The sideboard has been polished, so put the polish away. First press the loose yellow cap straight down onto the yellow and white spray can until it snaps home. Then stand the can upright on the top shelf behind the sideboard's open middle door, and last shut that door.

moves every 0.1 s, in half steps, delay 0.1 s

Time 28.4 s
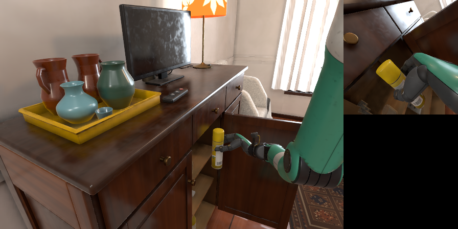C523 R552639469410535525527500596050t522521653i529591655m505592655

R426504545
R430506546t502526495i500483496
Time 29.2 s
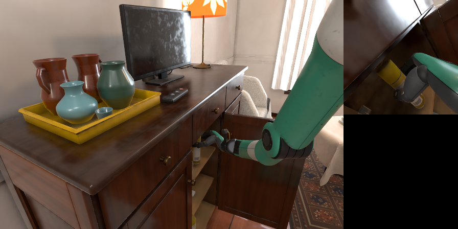C523 R528643483410535526527500596050t522521653i530591654m505592655

R500516502
R502514502
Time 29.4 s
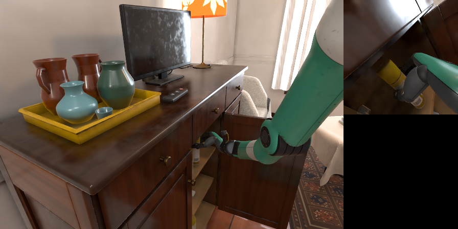C523 R528645483410535526528500596050t522521653i530591654m505592655

R502510500
hold
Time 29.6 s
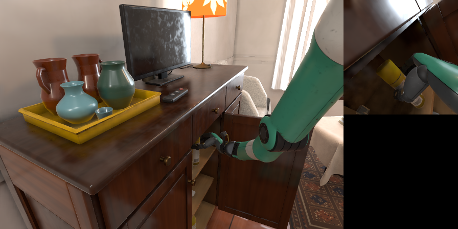C523 R528645484410535526528500596050t523521653i530591654m505592655

Rt500527494
hold
Rt500520497i500487498m501493498
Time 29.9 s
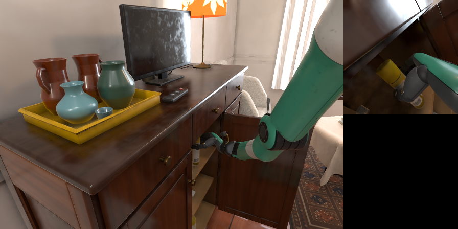C523 R528645484410535526527500596051t523520653i530591655m506592655

Rt500507499i500496499m500498499
R500504498t500499500i500501500m500501500
Rt500499500i500501500
R500504498t500499500i500502500m500502500
